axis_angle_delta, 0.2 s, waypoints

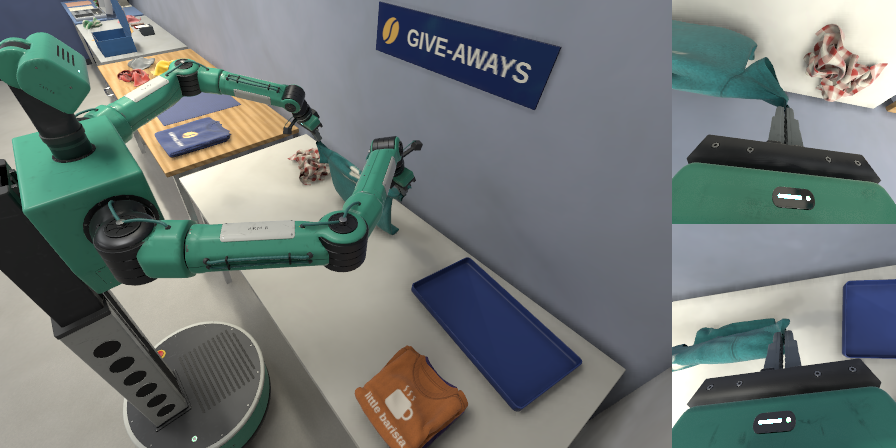R 820 -276 270, 47 0 -88, 1 -100 0, 4. L 799 168 274, 47 2 -88, -2 100 1, 2. Base. Camera 112 -840 950, 44 58 -69, 79 -61 0

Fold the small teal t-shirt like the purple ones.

right position: -2.9 0.0 -2.6; rotation: 0.05 1.00 0.04 1.9; gripper: 0.6
left position: -2.6 -0.2 -2.6; rotation: -0.20 0.98 -0.03 1.7; gripper: 0.0
base: 0.0 -0.1 0.0
